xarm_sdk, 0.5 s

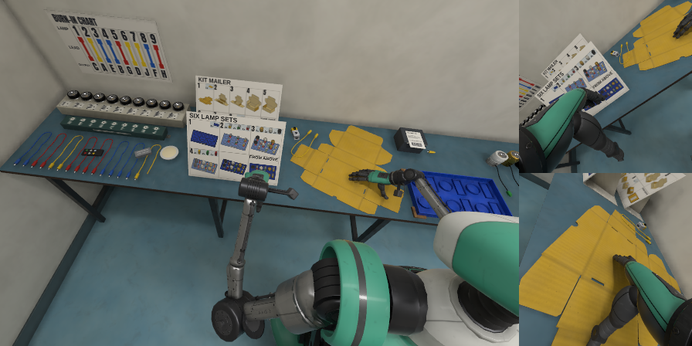R 578 -96 795, -1 -1 -100, 49 87 -1, 96, tips 15 -37 106, 26 140 101, 5 149 103, -17 141 102, -37 121 87. L 335 402 1039, 0 0 -100, -100 0 0, 96, tips 15 12 123, 21 -106 124, 4 -106 125, -13 -107 122, -28 -104 102. Base. Camera -78 386 1746, 58 4 -82, 13 -99 5
right.set_servo_cartesian([578.1, -95.7, 795.1, -179.4, 0.0, 150.6])
right.set_gripper_position(850)
right.move_thumb(15.0, -37.1, 105.7)
right.move_index(25.9, 140.0, 101.4)
right.move_middle(4.5, 148.7, 103.4)
right.move_ring(-16.7, 141.1, 102.0)
right.move_little(-36.7, 120.9, 87.4)
left.set_servo_cartesian([334.9, 401.5, 1038.6, -180.0, 0.0, -90.1])
left.set_gripper_position(850)
left.move_thumb(15.0, 12.0, 123.1)
left.move_index(21.1, -105.7, 124.2)
left.move_middle(4.0, -106.2, 125.3)
left.move_ring(-12.6, -106.9, 121.5)
left.move_little(-28.1, -104.4, 102.2)
base.move(0.0, 0.0, 0.0)

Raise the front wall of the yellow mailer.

right.set_servo_cartesian([572.7, -97.0, 790.5, -178.9, 0.0, 151.4])
right.move_thumb(15.3, -36.7, 106.4)
right.move_index(26.0, 140.0, 101.4)
right.move_middle(4.6, 146.7, 104.5)
right.move_ring(-16.6, 140.8, 101.3)
right.move_little(-36.8, 120.9, 87.4)
left.set_servo_cartesian([335.2, 401.4, 1038.6, -180.0, 0.0, -90.1])
